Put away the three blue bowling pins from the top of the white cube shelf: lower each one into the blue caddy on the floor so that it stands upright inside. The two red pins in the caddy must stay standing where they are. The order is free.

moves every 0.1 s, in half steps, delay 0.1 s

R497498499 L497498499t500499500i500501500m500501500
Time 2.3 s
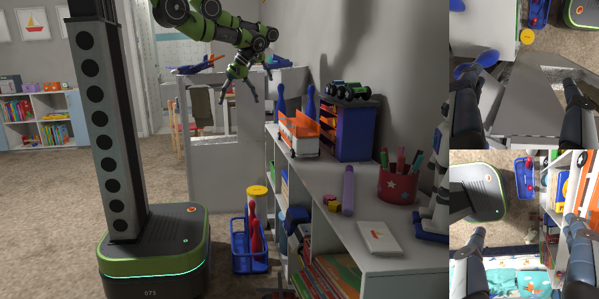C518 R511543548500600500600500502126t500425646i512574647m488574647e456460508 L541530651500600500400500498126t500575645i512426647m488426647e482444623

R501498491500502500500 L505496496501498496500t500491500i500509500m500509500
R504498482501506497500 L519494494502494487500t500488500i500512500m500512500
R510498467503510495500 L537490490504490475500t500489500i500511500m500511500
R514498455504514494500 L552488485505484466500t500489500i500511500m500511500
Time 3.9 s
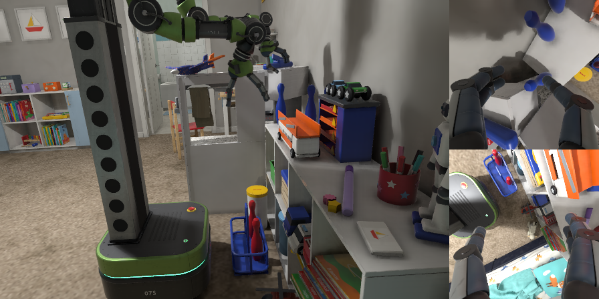C518 R517538512517598502592485463126t500425646i512574647m488574647e439465494 L572513638562578509433559456057t500537645i512462646m488462646e467456615

R488476422500526487500 L533448461475470469500i500497500m500497500
R484476423500526487500 L529452461473468469500
R481474424500526487500 L525456462469468472500
R479472425498526488500 L521460461466468476500
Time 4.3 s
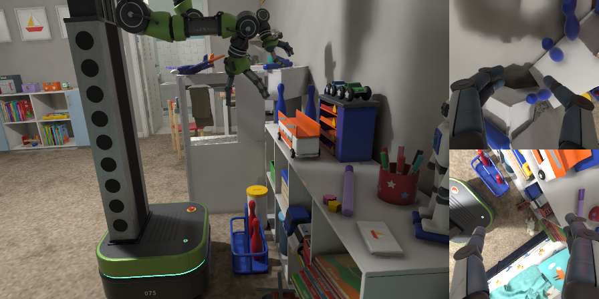C518 R515534500524597500584479451126t500425646i512574647m488574647e431466492 L578505632573567511452562438064t500541646i512460646m488460646e463458613

R476470428498526488500 L519462464465470478500
R474470429498526488500 L517466463462470481500
R472468431498526488500 L516474465461470484500
R469468433498526488500 L514478466459470486500
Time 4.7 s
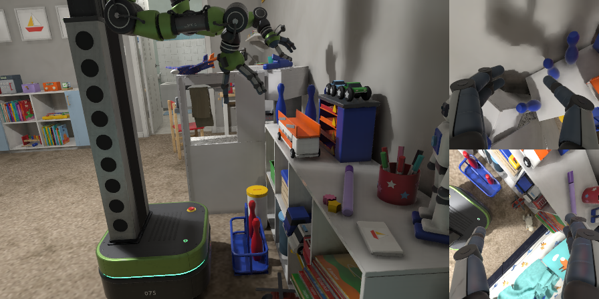C518 R511530489530595495575474439126t500425646i512574647m488574647e423466493 L581500626578561511471552420064t500541646i512460646m488460646e459459612

R465466434496526489500 L514484466458472489500
R464464436496526489500 L510488467458472493500
R464464443496524489500 L508494468456474496500
R464466449497522491500 L508500468457474498500
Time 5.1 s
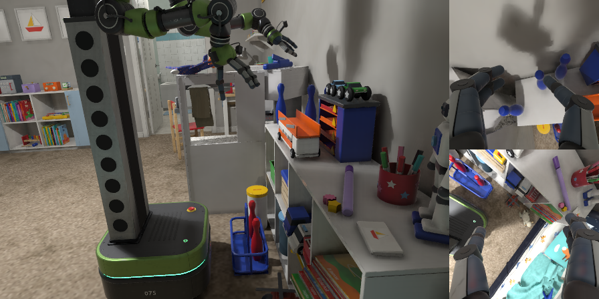C518 R506524478535593490564468430126t500425646i512574647m488574647e416465495 L583497621579560511487533407064t500541646i512460646m488460646e457460611

R467468454497520491500 L507504470458474500500
R470472462496518493500 L506508473460476501500
R475476469496516495500 L505510477465480503500
R479480475496512495500 L502510482472484503500
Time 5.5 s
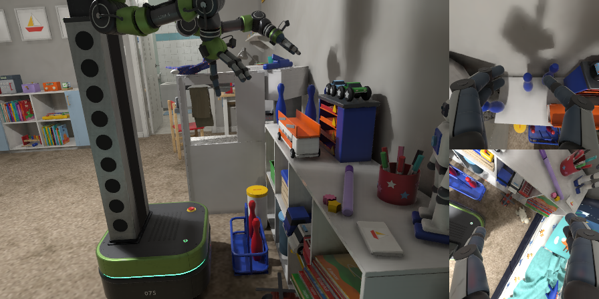C518 R501519471538591484554464424126t500425646i512574647m488574647e410464499 L585498616578562508501511401064t500541646i512460646m488460646e457461610

R483486482499510496500 L502506487480488503500
hold
hold
hold
